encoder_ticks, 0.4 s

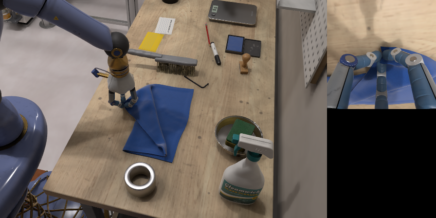R joints 54 20 -11 113 5 48 -31, 248 -364 927, 0 1 -100, 81 -59 0, 3, tips 0 -8 144, 9 5 144, -9 5 144. Torso joints 505. Camera -402 -661 1723, 63 15 -76, 24 -97 1
2659,2276,1928,3331,2104,2594,1697,3,0,-8,144,9,5,144,-9,5,144,505

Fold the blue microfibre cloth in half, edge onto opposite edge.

2671,2295,1922,3196,2103,2710,1690,32,0,18,125,-23,-14,113,23,-14,114,505
